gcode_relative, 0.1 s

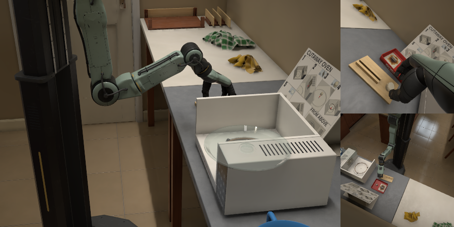R 465 257 39, 0 0 -100, 76 65 0, 46, tips 20 24 149, 28 88 150, 5 89 150, -16 89 146. Base. Camera 756 -1355 821, -25 85 -45, 96 29 0

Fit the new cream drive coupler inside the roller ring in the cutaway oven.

G91 G1 X0.8 Y-0.7 Z-10.6 A0.0 B0.0 C0.0 S45.8
